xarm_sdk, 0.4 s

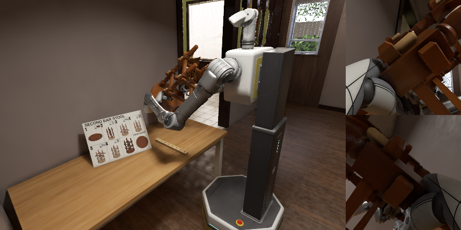R 631 -133 928, -28 89 -35, 54 45 72, 0, tips 17 39 132, 21 39 93, 6 36 80, -9 25 82. L 630 15 928, -28 -89 -35, -54 45 -71, 0, tips 16 -34 134, 23 -38 117, 5 -35 81, -9 -25 83. Base. Camera -406 1129 1411, 63 -68 -39, -75 -67 -4
right.set_servo_cartesian([631.4, -132.9, 928.2, 115.9, -37.4, -178.9])
right.set_gripper_position(0)
right.move_thumb(16.8, 39.2, 132.4)
right.move_index(20.9, 39.3, 92.8)
right.move_middle(5.9, 36.1, 79.9)
right.move_ring(-8.7, 24.6, 82.1)
left.set_servo_cartesian([630.1, 14.6, 928.4, -116.0, -37.6, 179.0])
left.set_gripper_position(0)
left.move_thumb(15.9, -34.2, 133.9)
left.move_index(22.5, -38.5, 117.0)
left.move_middle(5.4, -35.2, 80.8)
left.move_ring(-9.1, -25.2, 83.5)
base.move(0.0, 0.0, 0.0)

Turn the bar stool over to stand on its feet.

right.set_servo_cartesian([635.9, -123.8, 943.3, 119.1, -29.7, -181.4])
right.move_thumb(20.2, 56.7, 128.0)
right.move_index(20.0, 34.9, 87.7)
right.move_middle(6.7, 35.5, 75.0)
right.move_ring(-8.4, 22.5, 78.5)
left.set_servo_cartesian([633.9, 23.8, 945.3, -119.3, -29.7, 181.4])
left.move_thumb(20.4, -58.7, 126.9)
left.move_index(23.1, -34.0, 114.6)
left.move_middle(5.9, -34.4, 77.2)
left.move_ring(-8.7, -23.7, 80.2)
